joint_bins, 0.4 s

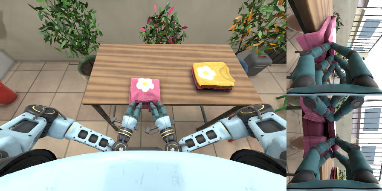R joints 47 37 -125 118 -63 -90 116, 364 -60 42, 95 31 -5, 5 0 100, 0, tips 19 -3 131, 19 6 133, -19 2 130, -19 -13 130. L joints 45 32 -122 115 -62 -90 -67, 365 33 42, 95 -31 -5, 5 0 100, 0, tips 19 -1 129, 19 -16 129, -19 -5 132, -19 5 132. Torso joints 666. Base. Head 0 60. Camera 119 0 569, 50 0 -87, 0 -100 0

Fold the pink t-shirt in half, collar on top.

127 128 128 126 126 127 128 1 128 125 130 128 131 131 128 131 131 128 126 130 127 127 127 126 124 128 129 0 128 131 130 128 126 130 128 125 131 128 131 132 128 128 128 128 128 128
